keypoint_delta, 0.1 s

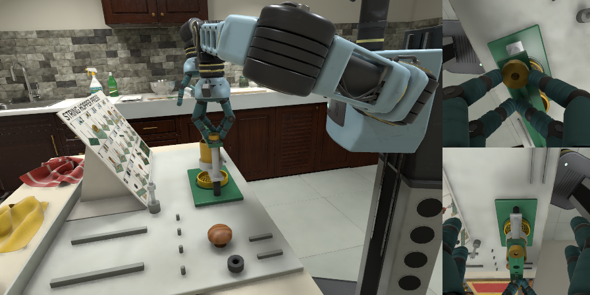R -78 136 853, 5 97 -25, 98 0 21, 112, tips 18 -66 131, 19 66 131, -19 66 131, -19 -66 131. L -23 180 624, 0 100 0, -99 0 14, 22, tips 19 18 131, 19 -20 131, -19 -6 130, -19 5 130. Base. Camera 377, -1 34 94, 100 4 0

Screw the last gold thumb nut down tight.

R500500500500500500500500500t500500500i500500500m500500500r500500500 L504499499516499504483499497t500489496i500518494m500514493r500486493
